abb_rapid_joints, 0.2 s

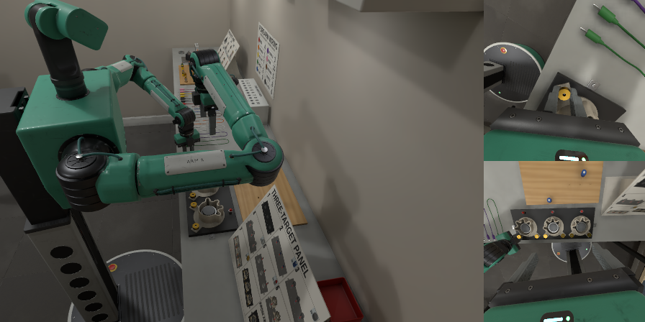R joints 90 12 -68 111 -82 111 -79, 423 31 367, 0 0 -100, 0 -100 0, 110. L joints 61 70 -94 126 62 -71 162, 393 325 21, 0 0 -100, 98 19 0, 23. Torso joints 691. Base. Camera 215 -825 900, 29 73 -62, 94 -34 3
T_ROB_R: MoveAbsJ [89.9,11.8,-67.7,111.4,-81.7,110.7,-79.0], vmax, fine, tool0;
T_ROB_R: g_MoveTo 110.0;
T_ROB_L: MoveAbsJ [61.0,69.7,-94.3,125.9,61.9,-71.3,162.2], vmax, fine, tool0;
T_ROB_L: g_MoveTo 22.9;
Set_torso [690.8];
Set_base [0.0,0.0,0.0];

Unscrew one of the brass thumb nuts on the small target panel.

T_ROB_R: MoveAbsJ [89.9,11.8,-67.7,111.3,-81.7,110.7,-79.0], vmax, fine, tool0;
T_ROB_L: MoveAbsJ [61.0,69.7,-94.4,126.0,61.9,-71.2,161.8], vmax, fine, tool0;
T_ROB_L: g_MoveTo 37.1;
